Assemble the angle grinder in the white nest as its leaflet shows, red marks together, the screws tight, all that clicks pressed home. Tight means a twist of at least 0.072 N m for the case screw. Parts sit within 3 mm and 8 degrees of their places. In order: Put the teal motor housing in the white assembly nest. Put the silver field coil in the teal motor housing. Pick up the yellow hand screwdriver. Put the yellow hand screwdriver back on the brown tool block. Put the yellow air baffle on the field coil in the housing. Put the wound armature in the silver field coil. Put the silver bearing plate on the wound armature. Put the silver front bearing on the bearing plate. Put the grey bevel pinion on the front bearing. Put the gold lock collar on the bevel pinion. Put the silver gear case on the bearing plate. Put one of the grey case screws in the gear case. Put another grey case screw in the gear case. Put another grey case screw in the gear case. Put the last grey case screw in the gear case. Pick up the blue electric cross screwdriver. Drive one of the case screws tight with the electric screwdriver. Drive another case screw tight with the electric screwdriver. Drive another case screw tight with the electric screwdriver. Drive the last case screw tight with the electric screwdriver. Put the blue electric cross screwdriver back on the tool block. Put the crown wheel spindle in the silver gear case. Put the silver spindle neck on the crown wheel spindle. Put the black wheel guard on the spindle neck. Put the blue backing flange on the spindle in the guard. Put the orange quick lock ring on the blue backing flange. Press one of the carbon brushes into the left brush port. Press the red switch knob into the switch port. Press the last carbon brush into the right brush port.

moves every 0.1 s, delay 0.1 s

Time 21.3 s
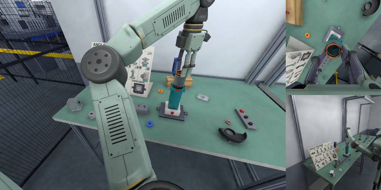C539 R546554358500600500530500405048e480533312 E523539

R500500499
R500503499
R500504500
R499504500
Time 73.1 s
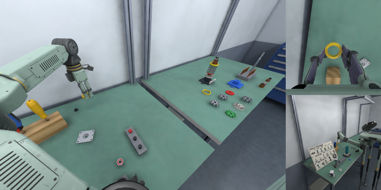C539 R420594365500600500579500439050e421547276 E477539

hold
B495503500
B487507500
R500499499501500500500 B477513500
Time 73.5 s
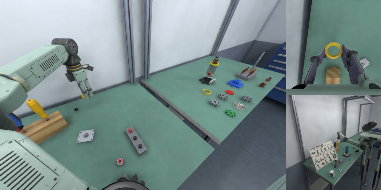C539 R420594365500600499579500439050e421547275 E477539

B468517500
B460522500
B453525500
B449528500
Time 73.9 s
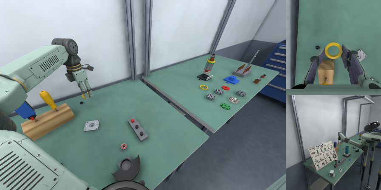C539 R420594365500600500579500439050e421547278 E477539

B444530500
B442531500
B441532500
B441532500
